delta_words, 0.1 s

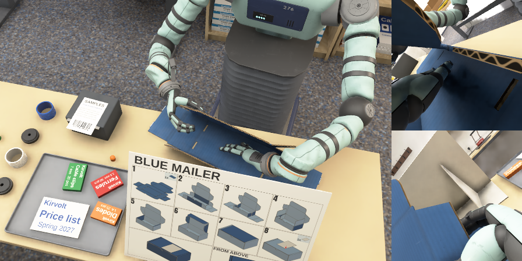R 14 835 579, 88 0 -48, -47 14 -87, 42, tips 13 13 104, 18 68 105, 4 69 105. L 162 957 490, -13 99 3, 77 12 -62, 25, tips 47 -88 62, 22 -121 81, 4 -129 85. Base. Camera 1717, 1 84 54, 100 -2 0

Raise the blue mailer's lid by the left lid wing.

R right 10 up 10 away 15 tipnear 5 tipleft 3 close 3t497503500i500500500m500500500 L right 1 down 9 near 1 tipnear 2 tipright 3 close 15t500500500i500501501m502522518 B500500500
